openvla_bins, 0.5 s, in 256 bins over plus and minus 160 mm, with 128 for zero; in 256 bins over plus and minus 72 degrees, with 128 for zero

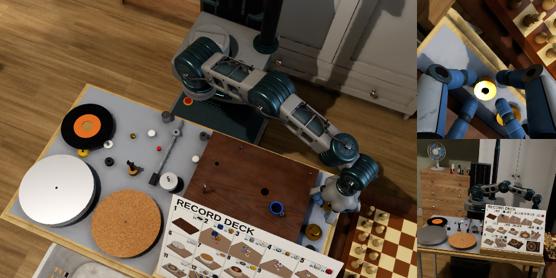R 369 199 1292, -1 45 89, -35 84 -43, 48, tips 0 -33 158, 33 0 157, 0 33 157, -33 0 157. Base. Camera 2053, 1 -45 -89

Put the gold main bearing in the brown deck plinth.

128 130 132 128 128 128 48 128 137 128 119 128 128 128 119 128 138 128 128 128 128 128
